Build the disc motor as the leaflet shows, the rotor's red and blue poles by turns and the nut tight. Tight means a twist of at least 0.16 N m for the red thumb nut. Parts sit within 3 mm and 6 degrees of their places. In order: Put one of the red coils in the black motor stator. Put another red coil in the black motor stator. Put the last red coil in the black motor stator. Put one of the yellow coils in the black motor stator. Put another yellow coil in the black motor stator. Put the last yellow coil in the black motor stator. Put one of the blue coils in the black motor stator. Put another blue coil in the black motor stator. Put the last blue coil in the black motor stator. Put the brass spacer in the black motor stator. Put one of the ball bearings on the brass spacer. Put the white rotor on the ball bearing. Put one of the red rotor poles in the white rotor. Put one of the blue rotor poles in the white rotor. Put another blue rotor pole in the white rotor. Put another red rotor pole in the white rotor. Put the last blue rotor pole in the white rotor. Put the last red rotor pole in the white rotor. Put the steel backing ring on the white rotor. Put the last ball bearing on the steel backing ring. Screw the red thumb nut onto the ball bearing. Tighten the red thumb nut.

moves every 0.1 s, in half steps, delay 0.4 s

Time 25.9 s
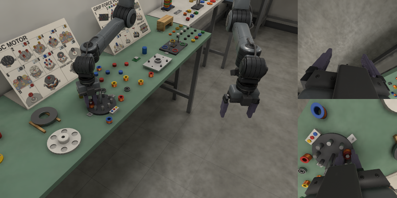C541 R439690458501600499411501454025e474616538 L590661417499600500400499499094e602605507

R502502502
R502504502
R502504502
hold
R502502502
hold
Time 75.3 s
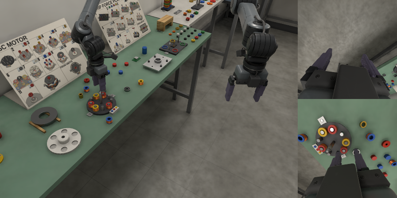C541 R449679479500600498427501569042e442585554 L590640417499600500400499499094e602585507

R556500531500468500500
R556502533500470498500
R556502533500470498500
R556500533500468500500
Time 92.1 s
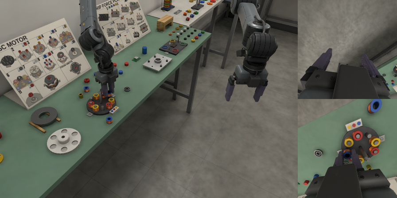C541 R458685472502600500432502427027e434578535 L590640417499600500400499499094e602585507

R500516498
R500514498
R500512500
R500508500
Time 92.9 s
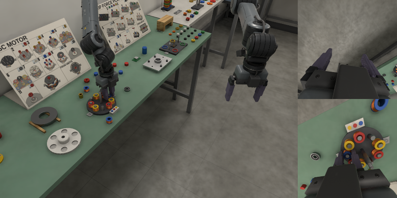C541 R458690472502600500432502427027e436580533 L590640417499600500400499499094e602585507

R500500498500500500509
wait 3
R500492502
R500482502
R500474500
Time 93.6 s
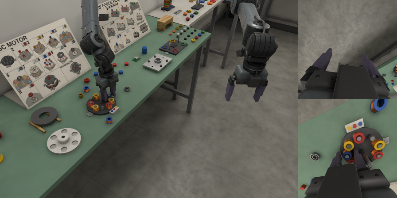C541 R458690472502600500432502427042e436580533 L590640417499600500400499499094e602585507

R500468500
R500466498
R498470498
R500478500
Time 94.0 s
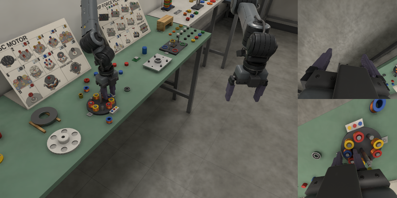C541 R458686472502600500432502427036e435579534 L590640417499600500400499499094e602585507

R500486502
R502494502
hold
hold
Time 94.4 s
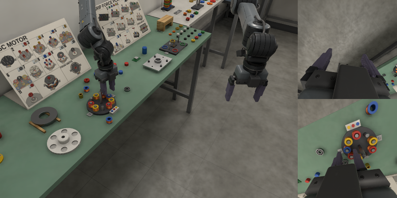C541 R458680472502600500432501427036e432577535 L590640417499600500400499499094e602585507

R494500504500504500500
R489500511500510500506
R481502517500518500500
R477502519500524500500
R471502524500528500500
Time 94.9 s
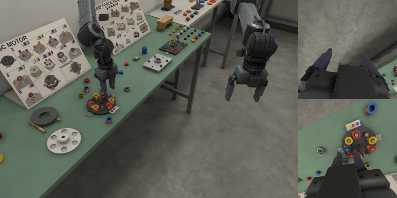C541 R458679472502600500431502427036e432577536 L591640417499600500400499499094e602585507

R465502524498530500500
R464500526500530500500
R467498524500530500500
R467500520500532500500
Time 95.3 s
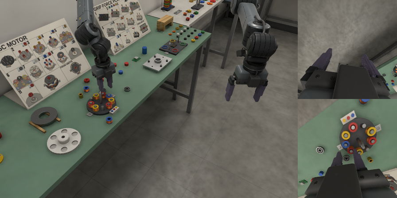C541 R453679477502600500420502440042e430576541 L591640417499600500400499499094e602585507

R467502518500532500500
R469502516500530500500
R471502514500530500500
R469500514500530500500
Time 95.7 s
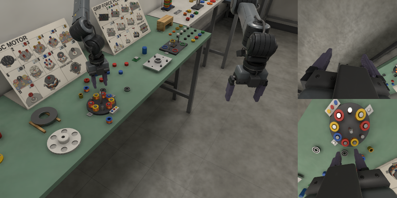C541 R445679482502600499408501461042e427574547 L590640417499600500400499499094e602585507

R467498514500530500500
R467500516500532500500
R469500514500532500500
R469502514500530500500
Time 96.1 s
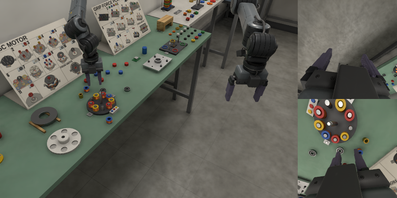C541 R438680485502600499401501484042e426573551 L591640417499600500400499499094e602585507

R471504512500526500500
R475512510500522500500
R480518507500518500500
R490522505500510500500
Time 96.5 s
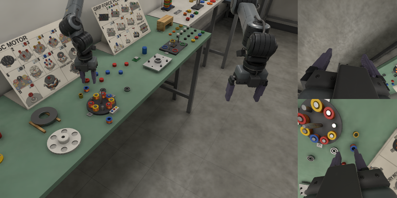C541 R431680488501600498400502508042e426573554 L591640417499600500400499499094e602585507

R498522500
R502514498
hold
hold
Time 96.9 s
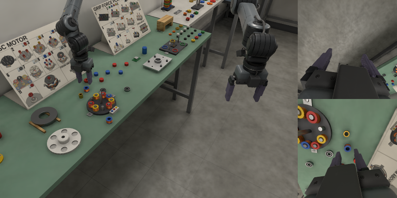C541 R426683490501600498402502522042e427574555 L590640417499600500400499499094e602585507

hold
R500506500
R500512500
R500520502
R500524502
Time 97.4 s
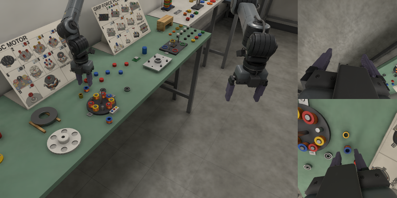C541 R426685490501600498402502521042e428574554 L590640417499600500400499499094e602585507

R500522502
R500518500
R500516500
R502512500
